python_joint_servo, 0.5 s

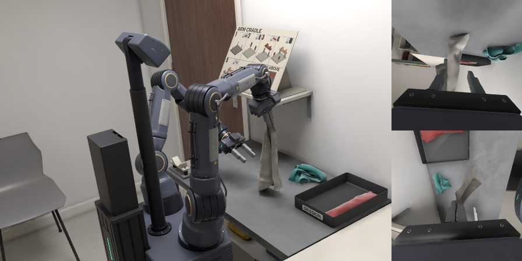R joints -75 21 -55 84 -3 72 110, 454 -67 328, 30 9 -95, -95 -1 -31, 2. L joints -2 27 -15 113 63 57 45, 452 86 138, 18 -86 -47, 98 21 0, 51. Torso joints 430. Base. Camera -540 -1269 913, 46 82 -35, 85 -52 -11
right.servo_j([-1.307, 0.375, -0.963, 1.465, -0.049, 1.261, 1.913])
right.gripper.move(0.002)
left.servo_j([-0.044, 0.471, -0.254, 1.970, 1.101, 1.003, 0.792])
left.gripper.move(0.051)
torso.move(0.430)
base.move(0.000, 0.000, 0.000)

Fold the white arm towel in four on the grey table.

right.gripper.move(0.003)
left.servo_j([-0.043, 0.473, -0.254, 1.970, 1.102, 1.003, 0.792])
left.gripper.move(0.049)
